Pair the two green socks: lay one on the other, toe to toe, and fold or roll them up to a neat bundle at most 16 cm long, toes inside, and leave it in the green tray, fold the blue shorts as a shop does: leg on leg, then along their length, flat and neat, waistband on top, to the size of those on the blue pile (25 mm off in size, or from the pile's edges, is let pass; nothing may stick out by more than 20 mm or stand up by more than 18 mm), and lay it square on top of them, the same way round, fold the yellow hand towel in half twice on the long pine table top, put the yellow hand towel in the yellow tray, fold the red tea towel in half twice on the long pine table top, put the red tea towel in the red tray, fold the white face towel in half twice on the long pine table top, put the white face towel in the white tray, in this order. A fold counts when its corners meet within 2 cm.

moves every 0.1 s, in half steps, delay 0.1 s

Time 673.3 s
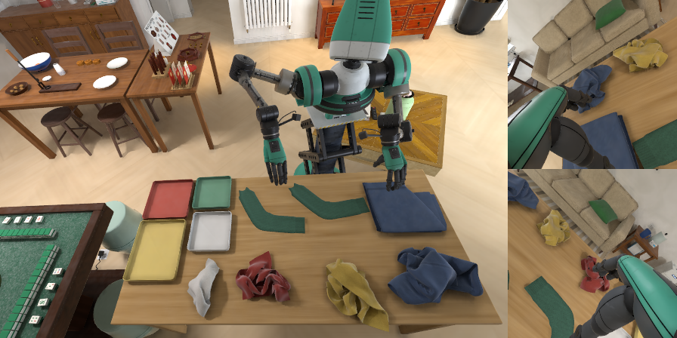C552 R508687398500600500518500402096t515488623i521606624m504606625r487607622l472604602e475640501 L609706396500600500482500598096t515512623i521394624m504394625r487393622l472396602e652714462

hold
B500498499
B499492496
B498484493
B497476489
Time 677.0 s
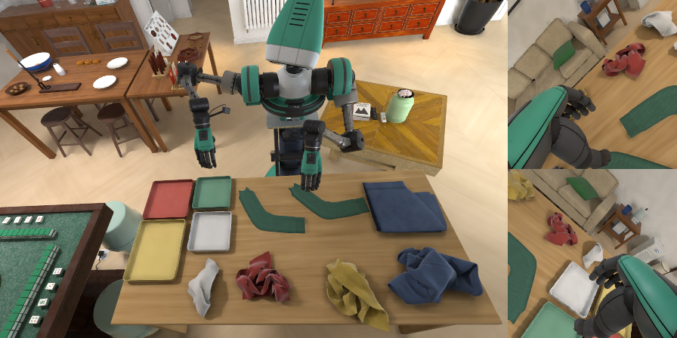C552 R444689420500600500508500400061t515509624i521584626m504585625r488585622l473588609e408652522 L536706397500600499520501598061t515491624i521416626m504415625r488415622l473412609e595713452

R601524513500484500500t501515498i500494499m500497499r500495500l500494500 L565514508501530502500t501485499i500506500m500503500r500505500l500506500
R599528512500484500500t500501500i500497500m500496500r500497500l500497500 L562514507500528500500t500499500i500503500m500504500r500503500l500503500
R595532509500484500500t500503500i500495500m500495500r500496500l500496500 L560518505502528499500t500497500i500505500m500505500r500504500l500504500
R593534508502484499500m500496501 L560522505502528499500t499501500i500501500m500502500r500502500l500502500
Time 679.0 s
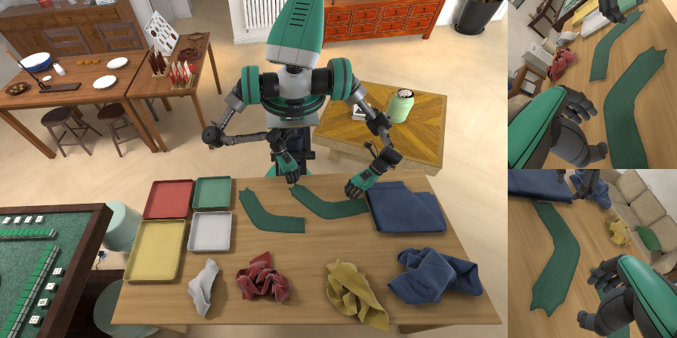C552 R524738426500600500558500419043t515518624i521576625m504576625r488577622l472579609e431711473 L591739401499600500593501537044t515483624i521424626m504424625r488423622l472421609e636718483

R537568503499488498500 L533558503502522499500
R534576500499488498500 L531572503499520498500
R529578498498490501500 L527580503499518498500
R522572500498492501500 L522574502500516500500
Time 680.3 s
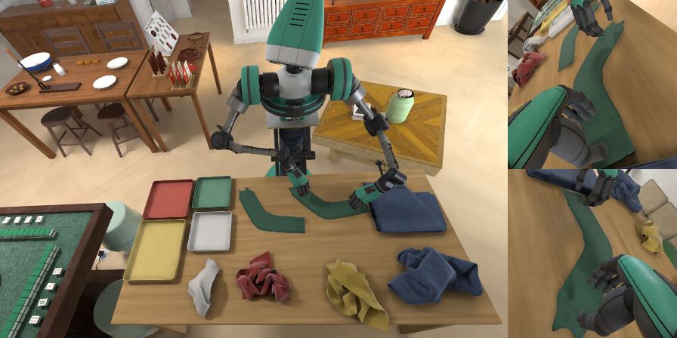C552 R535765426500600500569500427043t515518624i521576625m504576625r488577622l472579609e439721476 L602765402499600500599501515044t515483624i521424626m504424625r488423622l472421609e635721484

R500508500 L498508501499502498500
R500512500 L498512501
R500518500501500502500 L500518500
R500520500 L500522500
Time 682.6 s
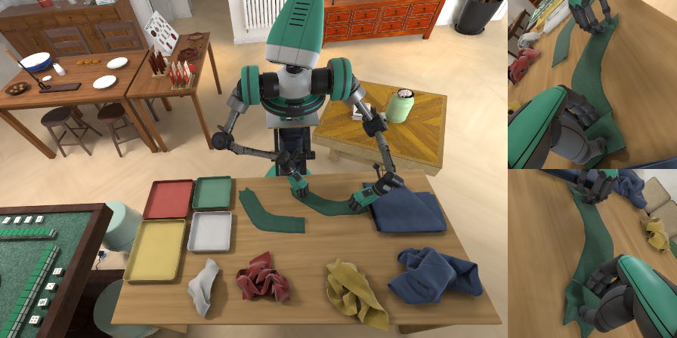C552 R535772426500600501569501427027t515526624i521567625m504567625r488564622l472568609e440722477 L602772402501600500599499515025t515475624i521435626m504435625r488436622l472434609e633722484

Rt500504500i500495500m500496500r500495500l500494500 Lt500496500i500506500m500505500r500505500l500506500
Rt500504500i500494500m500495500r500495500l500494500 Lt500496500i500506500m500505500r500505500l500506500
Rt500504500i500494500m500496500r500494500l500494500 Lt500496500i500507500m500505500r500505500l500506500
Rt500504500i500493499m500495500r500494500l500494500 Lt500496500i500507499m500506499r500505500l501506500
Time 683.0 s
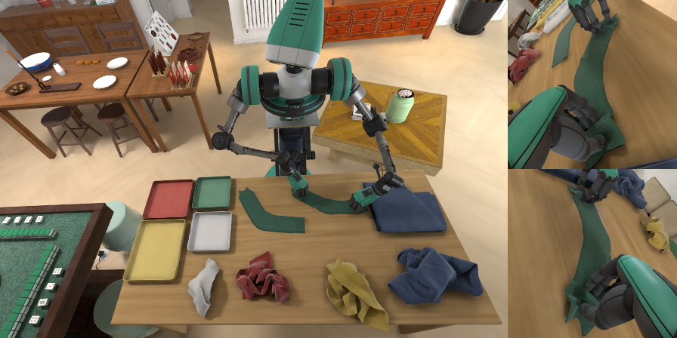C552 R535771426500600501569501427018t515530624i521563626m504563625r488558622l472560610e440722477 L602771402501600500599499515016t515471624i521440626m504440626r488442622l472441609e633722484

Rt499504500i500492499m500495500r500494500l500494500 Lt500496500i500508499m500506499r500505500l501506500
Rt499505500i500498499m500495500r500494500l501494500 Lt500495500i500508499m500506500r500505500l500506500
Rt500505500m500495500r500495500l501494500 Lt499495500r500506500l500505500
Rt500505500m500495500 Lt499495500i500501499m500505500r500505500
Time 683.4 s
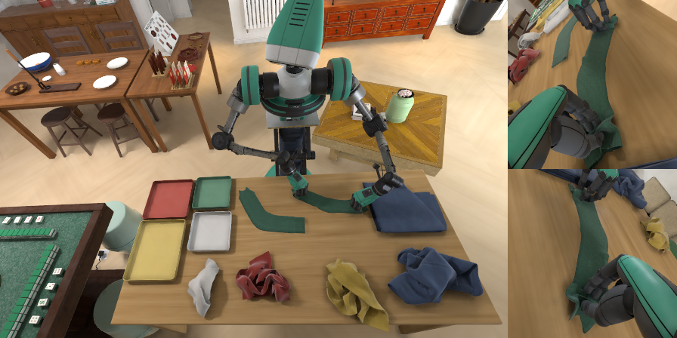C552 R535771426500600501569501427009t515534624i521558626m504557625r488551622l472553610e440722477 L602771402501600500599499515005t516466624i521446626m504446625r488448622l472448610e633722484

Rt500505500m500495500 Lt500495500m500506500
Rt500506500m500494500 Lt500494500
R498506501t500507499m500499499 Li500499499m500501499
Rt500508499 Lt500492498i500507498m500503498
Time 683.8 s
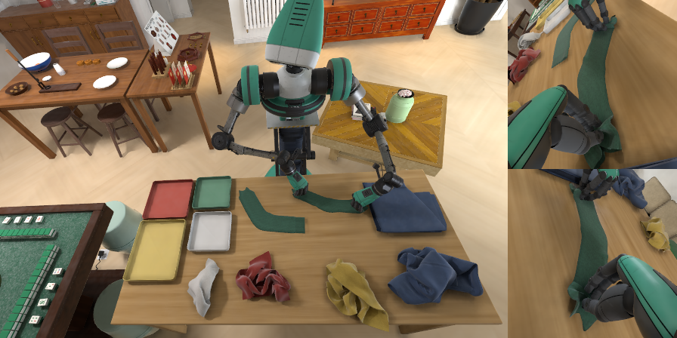C552 R535771426500600501569501427004t515538625i521559625m504554626r488547622l473549610e440722476 L601771402501600500599499514000t515465625i521448626m504450626r487453622l472451610e633722484

Rt500508499m500500499 Lt501487496i499510497m500505498
Rt500504499m500498500r500504500l500504500 Lt501485495i499510496m500506498
Rt501507497i500497499m500496499
Rt501512495i500494498m500494498r500502500
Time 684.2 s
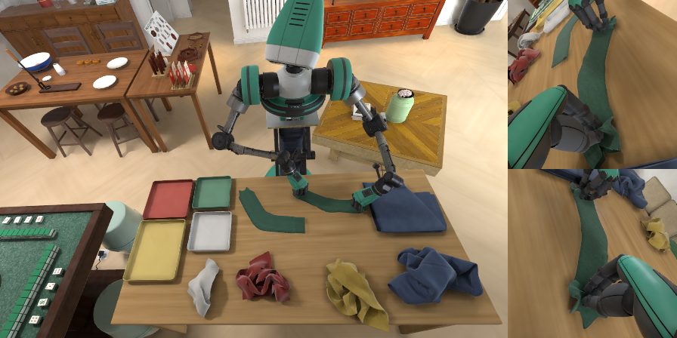C552 R535771426499600501569501427001t515541626i521560625m504555626r488548622l473549610e440722476 L601771402501600500599499515000t515464626i521450626m504450626r488453622l472451610e633722484

hold
hold
hold
R499498498t501513495i499494498 L502498499t501482494i499510496m501506497
R503486497t502520492i499491497m501493497 L502486499t502475490i498513494m501507496
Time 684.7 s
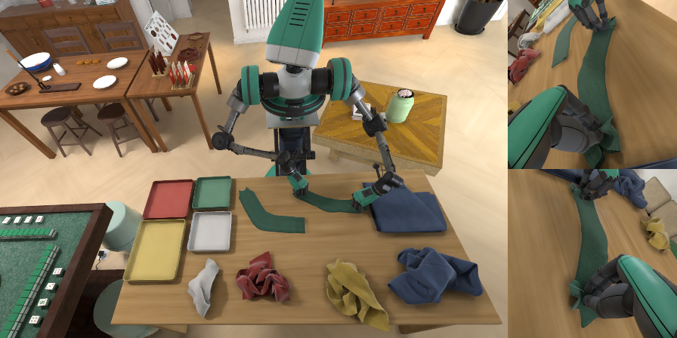C552 R536771426499600501569501427000t515542624i521558625m503555626r488550622l473553610e440722476 L601771402501600500599499515000t515464626i521450625m503450626r488453622l472451610e633722484

R508464493t502521491i499490497m501492497 L499464498t503473489i498514494m501508496
R510446492 L493446498
R508444493t502520491 L487442499i500515494
R502450493i499489496 L478448498500502500500
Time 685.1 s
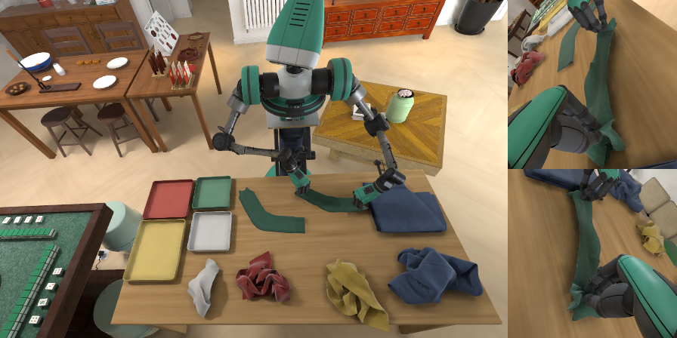C552 R537763425499600501569501427000t515544624i521558625m504553626r488550622l473553610e441721474 L601763402501600500599499515000t513464625i517450625m503451626r488453622l472451610e635721484

R490464495500502500500l500499500 L467464493
R477476496500504500500 L455478489500502500500
R460486496500504500500 L443484485501504502500
R445488497500506500500 L432486483501506502500
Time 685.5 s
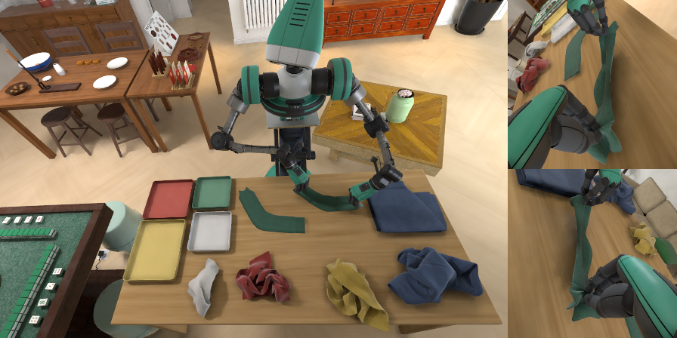C552 R534756424499600501567501426000t515544624i521558625m504553626r488550622l473552610e440719472 L593756400501600500599499513000t513464625i517450625m503451626r488453622l472451610e633720480

R432490495500508500500 L424488479500508500500
R424490492499508498500 L417490478498510501500
R420492491499508498500 L414492476499510503500
R421494493500510500500e443454536 L412496475501508502500
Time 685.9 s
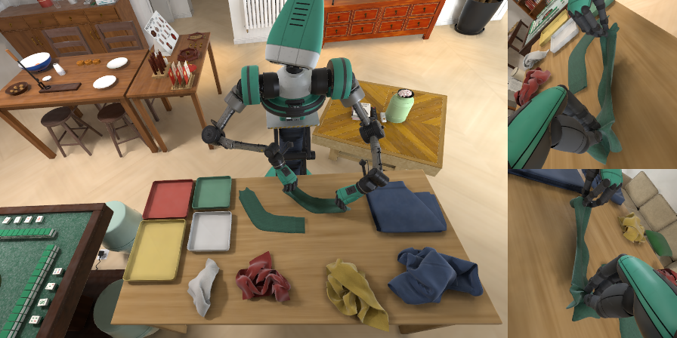C552 R519754422500600500563500422000t515544624i521558625m504552626r488550622l473552610e430714478 L576754395500600500600500507000t513464625i517450625m503451626r488453622l472451610e626721472

R421496495500510500500e447452535 L414496476500508500500
R423498495500508500500 L416498480498508501500
R430500496500508500500 L421500483498508501500
R434498495500508500500 L425500481498508501500
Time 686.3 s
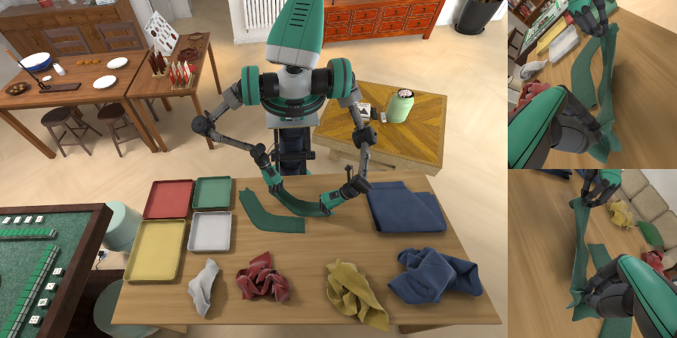C552 R503754421500600500558500418000t515545624i521558625m504552626r488550622l473552610e418704487 L558754391500600501600500500000t513464625i517450625m503451626r488453622l472451610e614720463

R435502497501508502500 L427502482498508501500
R435504497501508502500 L426504485500508500500
R435506497500508500500 L427506482500508500500
R432506495500508500500 L427506482498508501500
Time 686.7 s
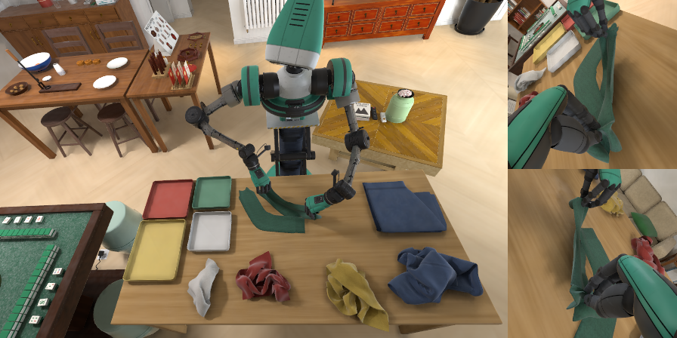C552 R489754421500600500553500415000t515545624i521558625m504552626r488550622l473552610e411695494 L542754387500600501600500494000t513464625i517450625m503451626r488453622l472451610e603718457

R433508497503508501500 L427506482497506499500
R435510497503508501500 L428508484499506498500
R441510496501506502500 L435508486500506500500
R452508497501506502500 L447508490498506501500
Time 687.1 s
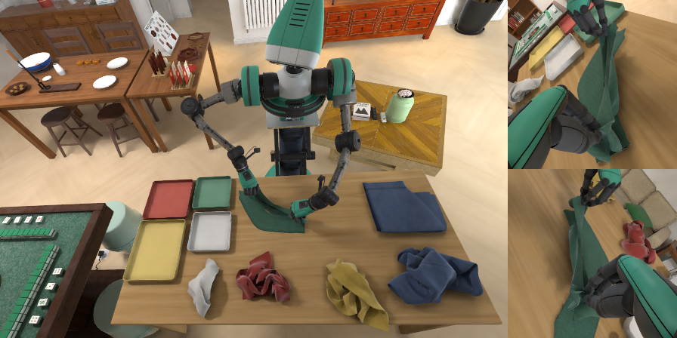C552 R475756420499600501548501412000t515545624i521558625m504552626r488550622l473552610e407686500 L527756383501600501599499489000t513464625i517450625m503451626r488453622l472451610e590713451

R467506497 L463506492497504499500
R480504499500502500500 L479502495
R490502502 L491500499
hold
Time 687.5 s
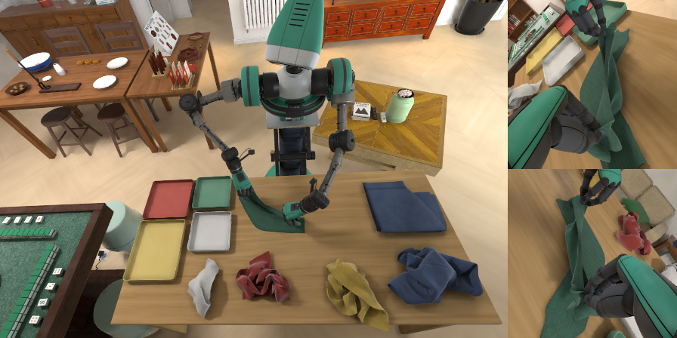C552 R468757419499600501546501411000t515545624i521558625m504552626r488550622l473552610e406682502 L520757382502600500599498487000t513464625i517450625m503451626r488453622l472451610e582709448

L500500500
hold
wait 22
R499500496 L499500496500502500500
R495500491 L495500491
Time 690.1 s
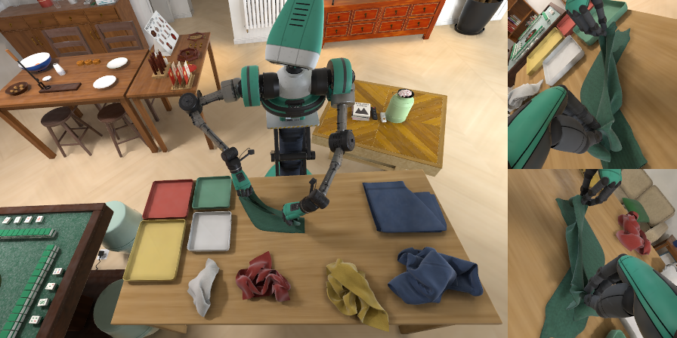C552 R468757420499600501546502411000t515545624i521558625m504552626r488550622l473552610e406682503 L520757382502600500599498487000t513464625i517450625m503451626r488453622l472451610e582709448

R489502483 L486502486e482470485
R486506480 L480506482e472458483
R485510478 L482508479e461452482
R490514480 L483512483e457454488
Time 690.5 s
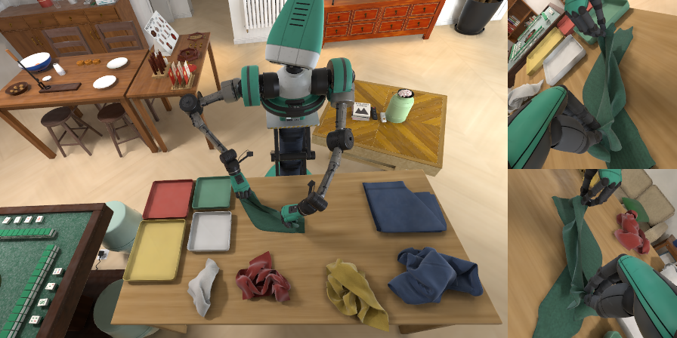C552 R466758416499600501546502411000t515545624i521558625m504552626r488550622l473552610e407683502 L517758379502600500599498486000t513464625i517450625m503451626r488453622l472451610e578703446

R496518489 L490516491e468470495
R501520497 L497520499e487492500
R508524505 L505524507e508514504
R512526510 L507526514e524526506
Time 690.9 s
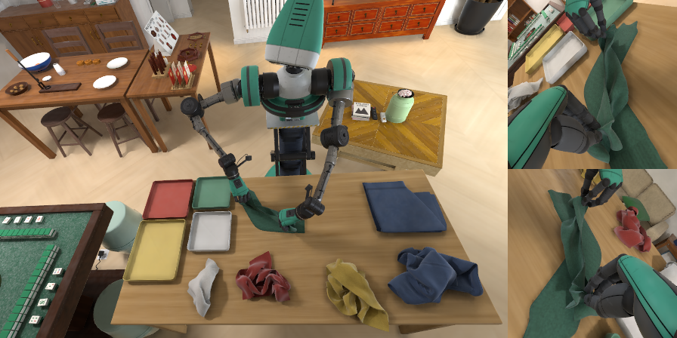C552 R465762414499600501546502411000t515545624i521558625m504552626r488550622l473552610e407687500 L515762377502600500599498486000t513464625i517450625m503451626r488453622l472451610e571696444

R513528512 L508528516e531528508
R512526515 L510526515e532524505
R509520514 L510524515e529522504
R509514512 L509516514e526516505
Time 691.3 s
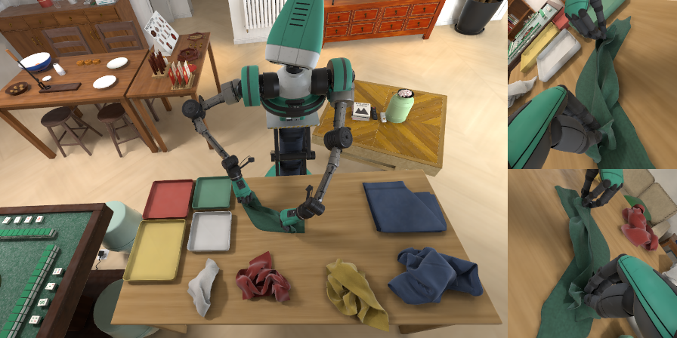C552 R468768416499600501546502411000t515545624i521558625m504552626r488550622l473552610e408689500 L517768380502600500599498486000t513464625i517450625m503451626r488453622l472451610e576701445

R508510510 L508510510e518512504
R505508507 L507506506
hold
hold
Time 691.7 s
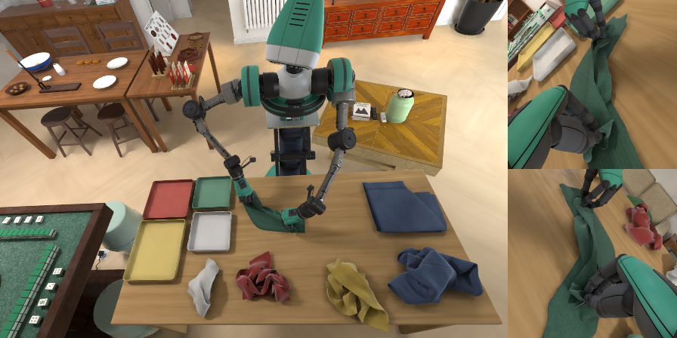C552 R469770418499600501546501411000t515545624i521558625m504552626r488550622l473552610e408690500 L518770382502600500599498486000t513464625i517450625m503451626r488453622l472451610e581704446

hold
R498502505t502519491r500501500l500501500 L504502500t504474490
R497502510t502509496i500496498m500501499r499507501l499506501 L508502499t503484494i503508497m501499499r499493501l499494501
R494502513t500488500i500509500m500513500r499518501l498518501 L513502500t502503498i503491501m501488499r499483501l498484501
R492502514t500474501i500517500m500518500r500521501l499521500 L515502499t502517499i502478500m500477501r500474500l498474500
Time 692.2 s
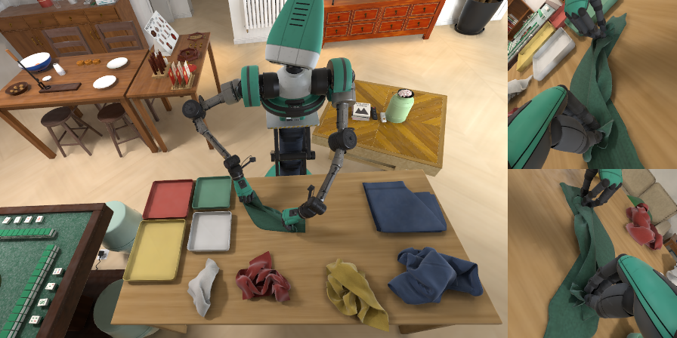C552 R469770419499600501546501411000t515545624i521558625m504553625r487551622l472553610e408690501 L519770382501600500599498486000t513464625i518450625m503451626r487452622l472450610e581705446

R492502514t500471501i500518501m500522500r501521499l501519499 L516502498t501520499i501475500m501474500r500480500l500479500
R492500514t500480500i500515500m500518499r501512499 L516500498i501477498m501478499r501490499l501488499
R494500513t500492500i500509500m501514499l501506499 L515500499t500507500m501484498r501493499l502493499
R497502510i500506499m501509499 L510502498i501497500m500490499
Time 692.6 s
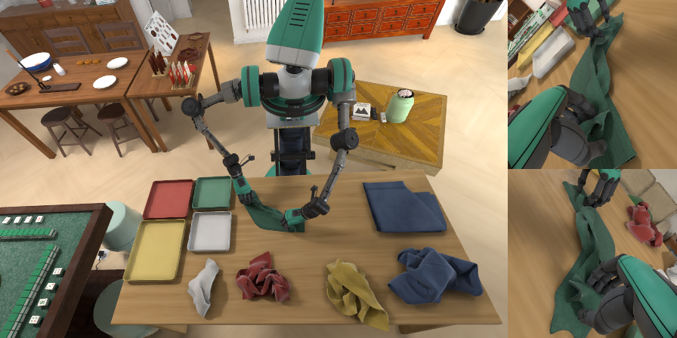C552 R467771422499600501546501411042t515519624i521576625m504575625r488575622l472576610e407687502 L522771382502600500599498486041t515481624i520426625m504426625r487428622l471426610e584705446

R498500505i500503500m500500501
Rt500501500i500501500m500496501l500501500 L502500499m500499500r500499500
R500500500i500498500m499494501 Li500503500m500502501
Ri500497500m500495500 Lm500504501
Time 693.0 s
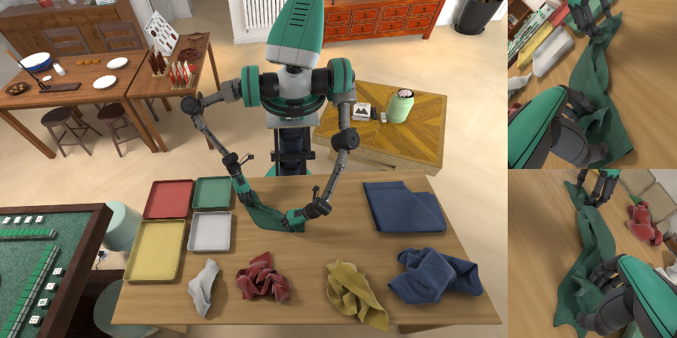C552 R466771423499600501546501411049t515517625i521582625m504580625r488577622l472578609e407686503 L524771381501600500599499486049t515483624i521422625m504417624r488423622l472422609e585705446

Ri500497500 Lm500505501
Ri500497500m500497500 Lm499505501
Lm499505500
Ri500498501
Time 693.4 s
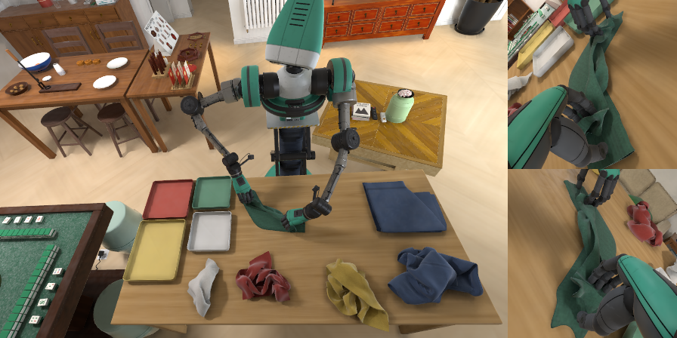C552 R467771423499600501546501411045t515517624i521578625m504576625r488577622l472579609e407686503 L524771381501600500599499486045t515483624i521424625m504421625r488423622l472422609e585705446

Ri500498501 Lm500503500
hold
Rm500501500 Li500499500
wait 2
R500494500 L500494500
R500486500 L500486500
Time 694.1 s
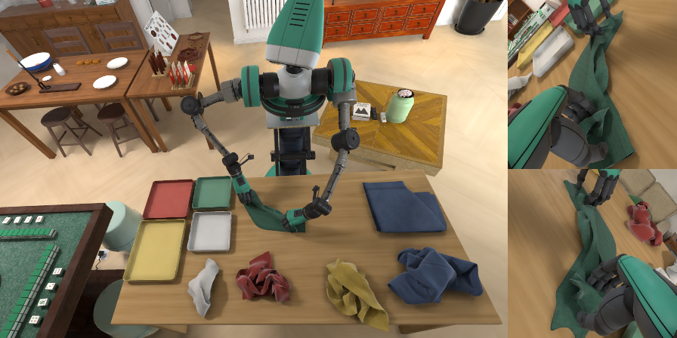C552 R467771423499600501546501411044t515517624i521576626m504576625r488577622l472579609e407686503 L524771381501600500599499486044t515483624i521424625m504425625r488423622l472422609e585705446

R500472500i501499499 L502472499m501500500
R500458500i500500499 L504460500m500499500
R501450502 L507450502
R499450503 L513446501m500499500
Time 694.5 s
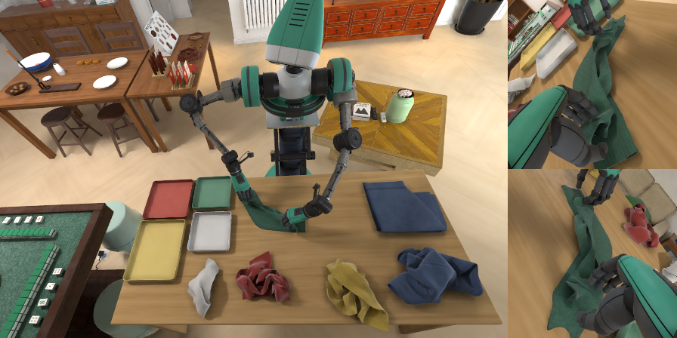C552 R466765423499600501546501411043t515517624i521575625m504576625r488577622l472579609e406682504 L524765381502600500599498486044t515483624i521424625m504425625r488423622l472421609e588705446

R495454510 L523446504
R490460519 L535452508
R486470526 L542462510
R485478529 L542470510
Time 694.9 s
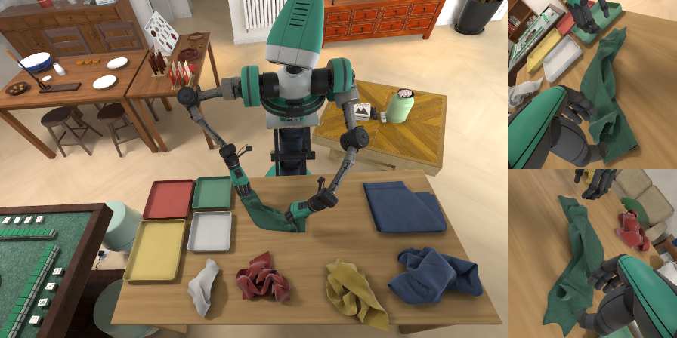C552 R465756425499600501546501411043t515517624i521576625m504576625r488577622l472579609e405674507 L529754382502600499599498486044t515483624i521424625m504424625r488423622l472421609e596704446

R488488524 L533480507
R491494516 L521490505
R496498508 L510496503
R499500503
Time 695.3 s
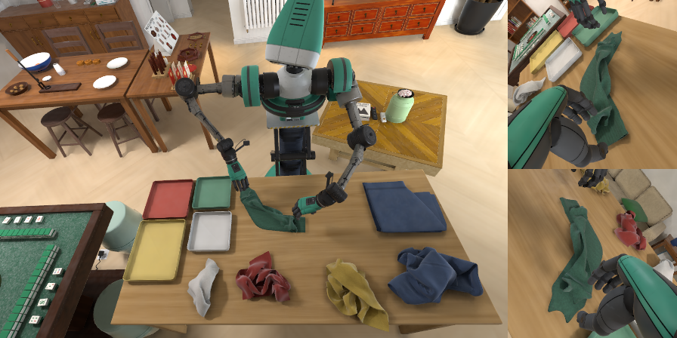C552 R463752430499600501546501411043t515517624i521576625m504576625r488577622l472579609e405665510 L536750384501600499599498486044t515483624i521424625m504424625r488423622l472421609e603704447

L500500500
hold
Rt500502500i500499500m500498500r500497500l500498500 Lt500498500i500502500m500503500r500502500l500502500
R500498500500498500500t500505500i500496500m500495500r500494500l500495500 L500500500500496500500t500495500i500505500m500505500r500505500l500504500e506496500
R500498500500494500500 L500500500500492500500l500504500
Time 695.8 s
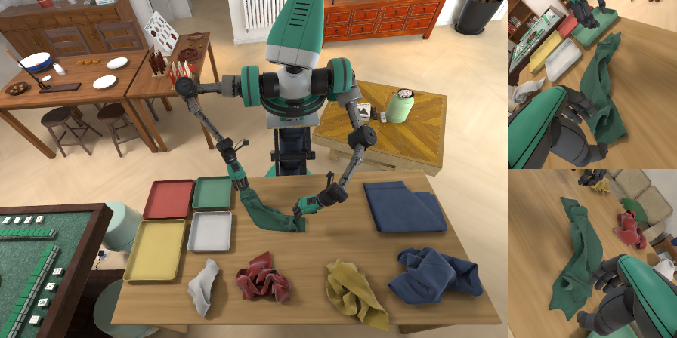C552 R463753431499600501546502411043t515518624i521576625m504576625r488576622l472579609e405665510 L536750384502600500599498486044t515483624i521424625m504424625r488424622l472422609e603704447

R502500499500488500500t500505500i500496500m500495500r500496500l500495500 L500498500501486502500t500495500i500502500m500501500
R504500499499482498500t499500500i500499500m500501500 L501500502501480502500t500499500i500501500m500501500
R504500499499476498500t500505499i500498500m500499500 L498500501500472500500t500496500i500502500m500501500
R504500499500472500500t500501500i500500501m500499500 L496500500498468501500t499500500i500501500m500501500
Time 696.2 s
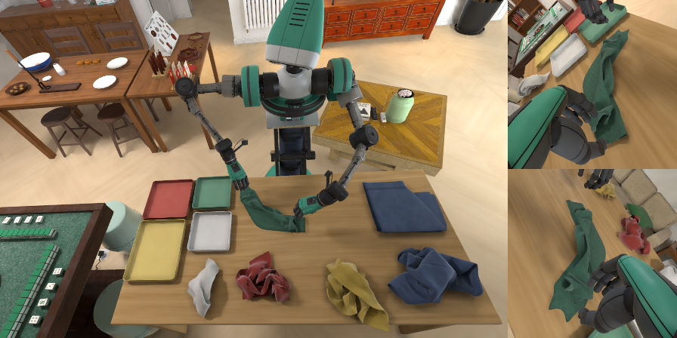C552 R463753430499600501553501415033t515523624i521571625m504570625r488570622l472573609e405665510 L536750384501600500600499496035t515478624i521428625m504428625r488428622l472426609e606705448

R506502498500468500500t500503499i500499500m500499500 L494502502499466503500
R506502498500468500500t501510498i500495499m500497499 L494502502501464502500
R506502498499468498500t500501500i500498500m500499500 L492504501501464502500t500501500
R507502495499466498500t500505500i500497500m500498500 L492504501498464501500
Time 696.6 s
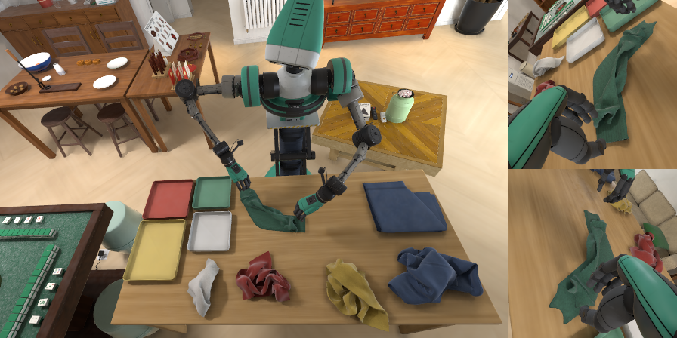C552 R464753430499600501570501429028t515527624i521570625m504570625r488570622l472572609e405668509 L535750384500600500598500521033t515477624i521429625m504429625r488428622l472426609e610708452

R507504497500466500500t499494502i500501501m500501501 L490506502500464500500
R506504498498466501500t500496501i500501500 L490506502500464500500
R506504498497466499500m500501500 L490508502500464500500
R507504497499466498500t500498500 L490508502500464500500
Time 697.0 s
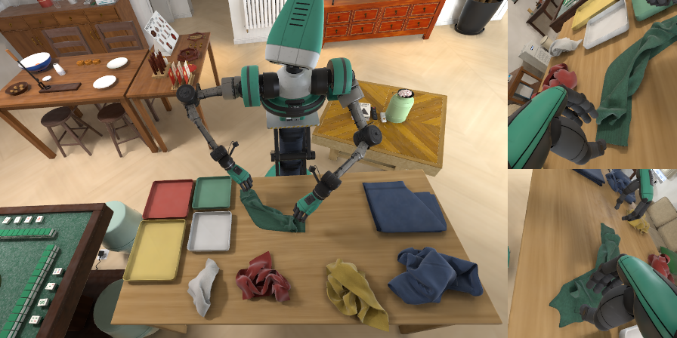C552 R465754429500600500586500448027t515526625i521568625m504569625r488570622l472572609e405674506 L533751384500600500589500546034t515478624i521429625m504429625r488428622l472426609e612710454

R507504497500466500500 L488508502500464500500e500506506
R507506497500466500500 L486508503498464501500
R507508497500466500500 L486508503498464501500
R507508497501466502500 L486510503500466500500
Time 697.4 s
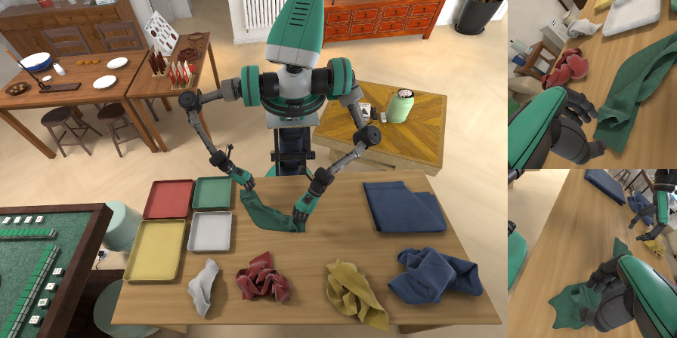C552 R467755429501600500596499472030t515524625i521569625m504569625r488570622l472572609e406681503 L530753385500600500573501568034t515478624i521429625m504429625r488428622l472426609e612712456

R507506497501466502500 L488510502500466500500
R508508499500466500500 L486514503500464500500
R508514499500466500500e513530472 L484520502502464499500
R510522498501466502500 L482524503502466499500
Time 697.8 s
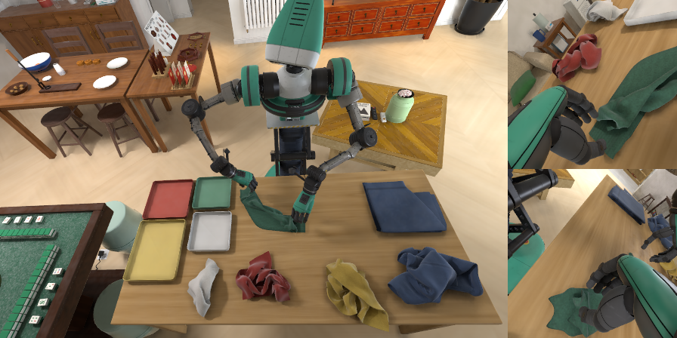C552 R469757428500600500600500497030t515524625i521569625m504569625r488570622l472572609e409689498 L528756385499600500553501585034t515478624i521429625m504429625r488428622l472426609e609716457

R507526497499470503500 L484530502501470497500
R507524497499476503500 L484526502501474497500
R506518498501482502500 L488520502502482499500
R504512500501488502500 L493512503500488500500
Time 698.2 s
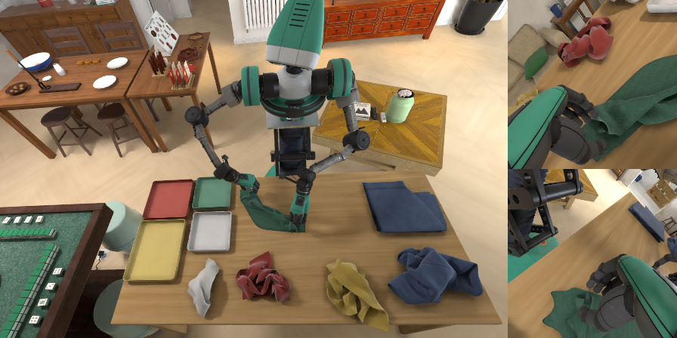C552 R470762428499600499598501519030t515524625i521569625m504569625r488570622l472572609e412695492 L524762385500600501532499595034t515478624i521429625m504429625r488428622l472426609e602719457

L496506501
hold
hold
R500502500 L500502500
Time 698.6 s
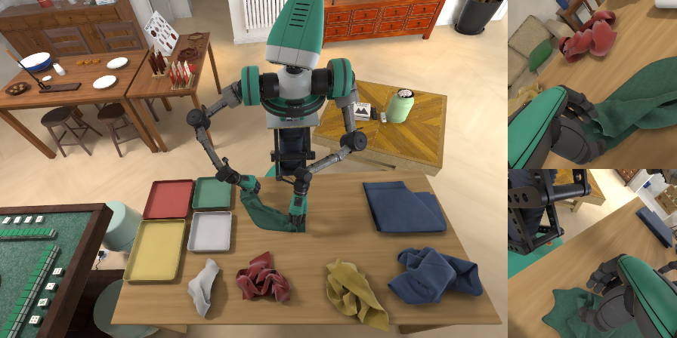C552 R471763428498600500597502524030t515524625i521569625m504569625r488570622l472572609e413697491 L523763386500600501527499596034t515478624i521429625m504429625r488428622l472426609e600720458

R500506500 L502504499
R502510499 L502510499
R504514499 L502514499
R504518499 L500518500
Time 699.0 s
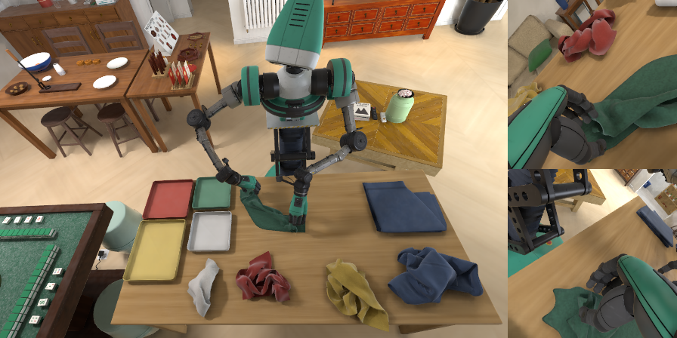C552 R471765427498600500597502524030t515524625i521569625m504569625r488570622l472572609e413698491 L523765386500600501527499596034t515478624i521429625m504429625r488428622l472426609e600721458

R502520499 L501520497e498496501
R502520499 L501520497
R502518499 L501516497
R502512499 L500512500
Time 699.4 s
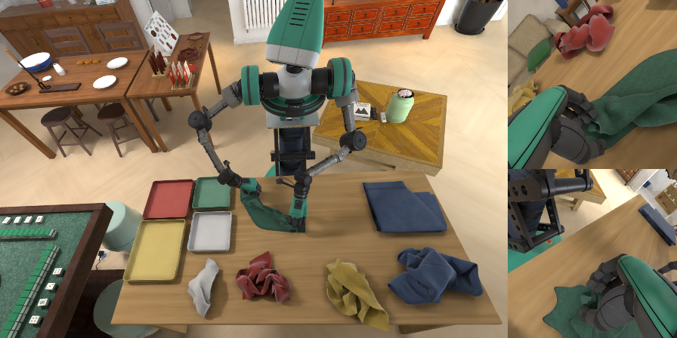C552 R472769427498600500597502524030t515524625i521569625m504569625r488570622l472572609e415700490 L523769385500600501528499596034t515478624i521429625m504429625r488428622l472426609e599720459

R502504499 L500506500
R500502500 L502504499
hold
Li500499500m500499500
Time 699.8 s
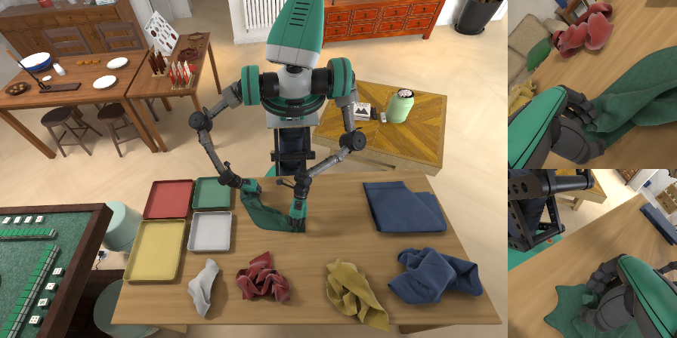C552 R472771427498600500597502524030t515524625i521569625m504569625r488570622l472572609e415700490 L523770385500600501528499596034t515478624i521429625m504429625r488428622l472426609e599721459

hold
Rt500504500i500498500m500497500r500496500l500497500 Lt500497500i500502500m500503500r500503500l500503500
Rt500506500i500496500m500495500r500494500l500495500 Lt500495500i500504500m500505500r500505500l500505500
Ri500496500l500495500
Rt500505500i500496500m500495500r500494500l500495500 Lt500495500i500504500m500505500r500505500l500505500
Rt500505500i500496500m500495500r500494500l500495500 Lt500496500i500504500m500505500r500505500l500505500
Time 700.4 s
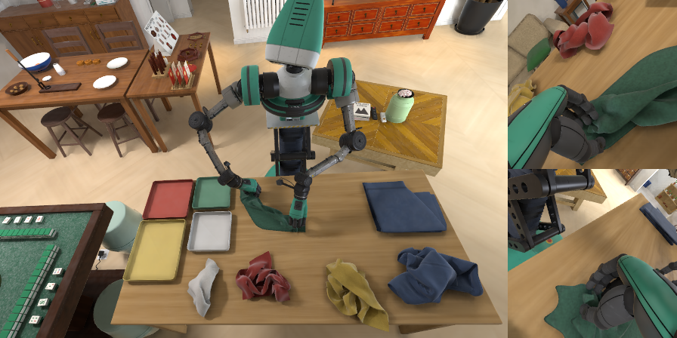C552 R472771427498600500597502524022t515529625i521566625m504565625r488565622l472568609e415700490 L523770385500600501527499596027t515474624i521432625m504433625r488432622l472430609e599721459

Rt500505500i500496500m500495500r500494500l500494500 Lt500496500i500504500m500505500r500505500l500506500
Rt500505500i500495500m500495500r500494499l500494500 Lt500496500i500504500m500505500r500505500l501506500
Rt500505500i500495500m500495500r500494499l500494500 Lt500496500i500504500m500505500r500505500l501506500
Rt500505500i500495500m500495500r500494500l501494500 Lt500496500i500504500m500505500r500505500l500506500
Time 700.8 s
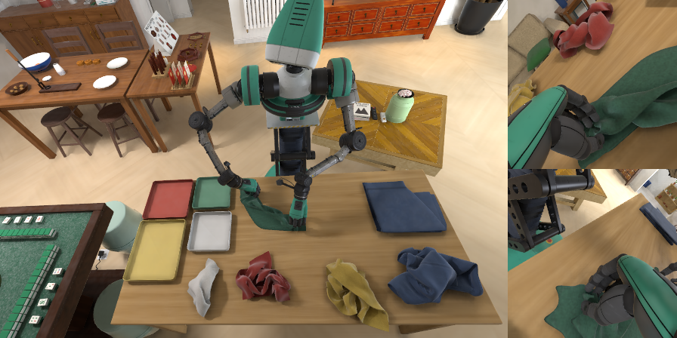C552 R472771427498600500597502524011t515535625i521561625m504560625r488558622l472561609e415700490 L523770385500600501527499596017t515469624i521437625m504438626r488438622l472436609e599721459

Rt500505500i500495500m500495500l501494500 Lt500496500i500504500m500506500r500505500l500505500
Rt500505500i500495500m500495500r500495500l500494500 Lt500496500i500504500m500506500r500505500l500506500
Rt500506500i500495500m500494500r500494500l500494500 Lt500495500i500504500m500506500r500505500l500506500
Rt500507499i500494499m500494499l500495500 Lt500495500i500504500m500506499r500505500l500506500
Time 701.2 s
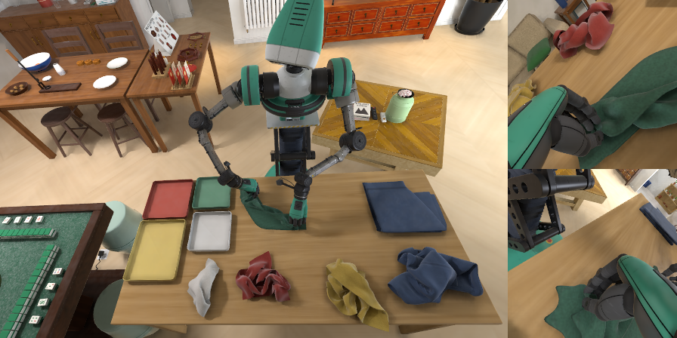C552 R472771427498600500597502524001t515539625i521556626m504554626r488552622l472554609e415700490 L523770385500600501527499596007t515465624i521441625m504444626r488444622l472443609e599721459

Rt500508499i500493499m500493499 Lt500495500i500505500m500506499r500505500l500506500
Rt500504498i500493498 Lt500495500i500505500m500506500r500505500
Ri500493498m500497498 Lt500494500i500505500r500504500
R501498502t500516495i499491497m501493497 L500498500t500494500i500506500
